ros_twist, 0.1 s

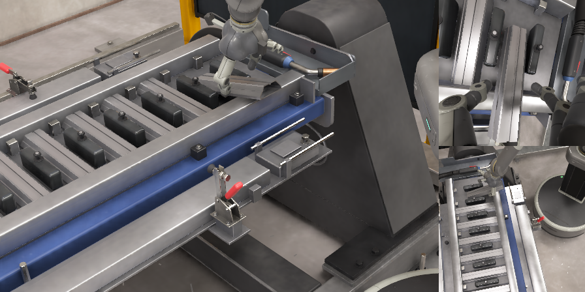R 501 -456 88, 10 -34 -93, -59 -78 22, 81, tips 0 -54 176, 30 124 157, 0 51 178, -30 124 157. Camera 404 1099 943, 8 -82 -56, -100 -6 -6

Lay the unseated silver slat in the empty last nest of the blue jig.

twist: {linear: {x: -0.111, y: 0.084, z: 0.020}, angular: {x: 0.63, y: 0.14, z: -0.09}}
gripper: {position: 0.082}
thumb: {thumb_x: 0.000, thumb_y: 0.000, thumb_z: 0.000}
index: {index_x: 0.000, index_y: 0.000, index_z: 0.000}
middle: {middle_x: 0.000, middle_y: 0.000, middle_z: 0.000}
ring: {ring_x: 0.000, ring_y: 0.000, ring_z: 0.000}
